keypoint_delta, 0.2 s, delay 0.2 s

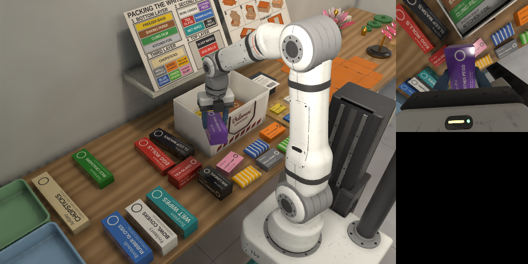R 56 747 912, 0 100 -1, 97 0 23, 58. Base. Camera 986, 0 65 76, 100 0 0

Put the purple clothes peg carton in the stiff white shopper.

R524482605505500525496499476 B500500500
